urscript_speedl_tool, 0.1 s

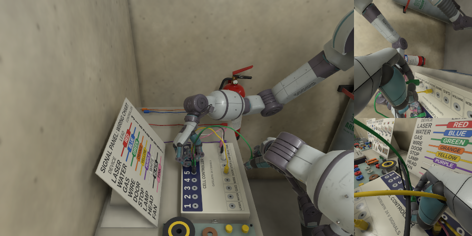R 43 708 712, 31 81 -51, -84 -2 -54, 7, tips 24 39 133, 27 78 135, 9 53 91. L 228 591 602, -49 77 42, -66 -1 -75, 0, tips 23 -43 133, 27 -71 136, 9 -56 78. Base. Camera 761, -2 56 83, 100 3 0

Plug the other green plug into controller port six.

speedl(in_tool([0.010, 0.001, -0.014, 0.00, 0.00, 0.00]), a=5) # right
rq_move(232) # right
set_thumb([0.000, 0.000, 0.000]) # right
set_index([0.000, 0.000, 0.000]) # right
set_middle([0.000, 0.000, 0.000]) # right
speedl(in_tool([0.000, 0.000, 0.000, 0.00, 0.00, 0.00]), a=5) # left
rq_move(255) # left
set_thumb([0.000, 0.000, 0.000]) # left
set_index([0.000, 0.000, 0.000]) # left
set_middle([0.000, 0.000, 0.000]) # left
set_base([0.000, 0.000, 0.00])
